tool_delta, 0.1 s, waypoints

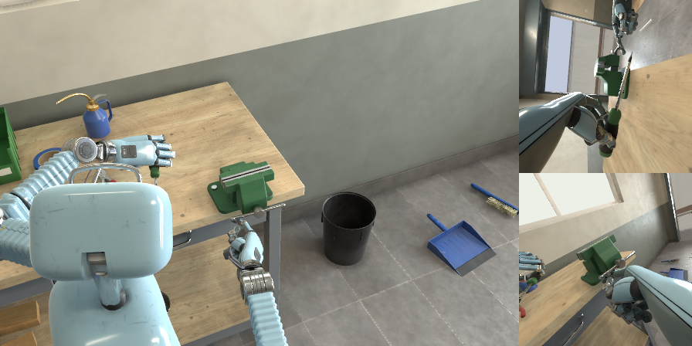R -99 1095 982, -81 46 35, 43 8 90, 0, tips 34 119 86, 33 167 127, 6 63 69, -10 58 63, -22 57 56. L -310 1003 1206, -8 73 68, -99 0 -12, 25, tips 17 -69 128, 26 -111 128, 7 -111 128, -11 -105 122, -28 -108 106. Camera 1116, 0 66 75, 100 1 0

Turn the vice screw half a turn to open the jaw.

R458444445499500500500t501500500i499501500m500500500r500500501l501500500 L487414454515501516485t502482494i498514497m500507498r500499500l500500500
